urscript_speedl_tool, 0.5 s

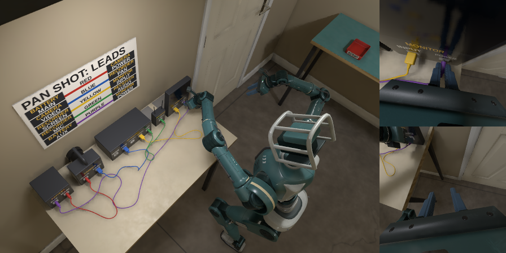R 472 1156 1034, -59 79 17, 28 0 96, 38. L 111 1265 998, -45 79 41, 68 0 74, 11. Base. Camera 1316, 9 83 55, 99 -10 0

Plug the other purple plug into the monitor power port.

speedl(in_tool([0.000, 0.000, 0.000, 0.00, 0.00, 0.00]), a=5) # right
rq_move(167) # right
speedl(in_tool([0.014, 0.001, 0.011, 0.00, 0.00, 0.00]), a=5) # left
rq_move(255) # left
set_base([0.000, 0.000, 0.000])
